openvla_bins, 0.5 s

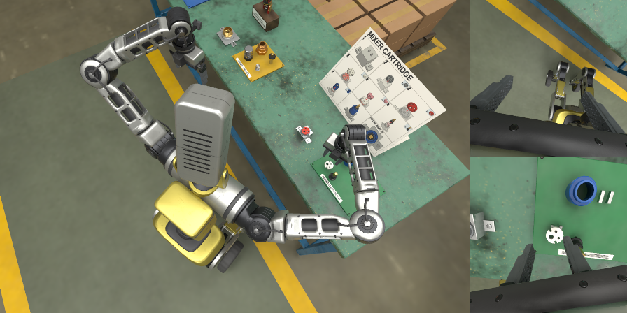R 377 5 1049, 0 37 93, 76 60 -24, 46. L -153 -293 934, 1 37 93, 78 58 -23, 110. Base. Camera 1048, -1 -37 -93

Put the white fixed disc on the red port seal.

133 145 150 128 117 100 107 128 128 128 128 128 128 255 128 128 128
